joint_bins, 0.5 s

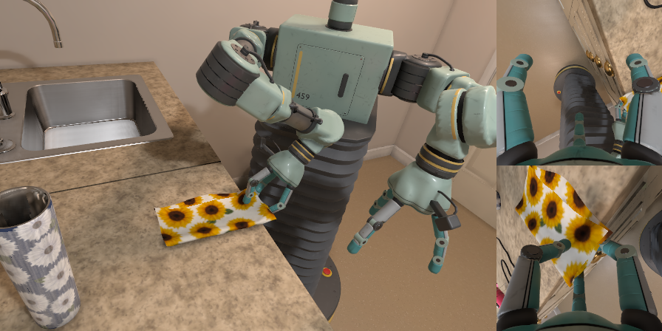R joints 100 -7 -120 130 -146 127 138, 355 -74 10, 47 -47 -75, -53 53 -66, 33, tips 0 -23 146, 22 12 147, -22 13 147. L joints 93 47 -78 113 -124 114 -16, 477 201 132, 13 -12 -98, 70 -69 18, 142, tips 0 82 147, 71 -41 146, -71 -41 147. Torso joints 371. Camera 947 63 547, -79 -22 -58, -33 94 10

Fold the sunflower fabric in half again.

130 127 131 129 131 130 128 16 128 134 128 123 125 128 133 126 128 128 128 128 128 128 128 128 255 128 128 128 128 128 128 128 128 128 128
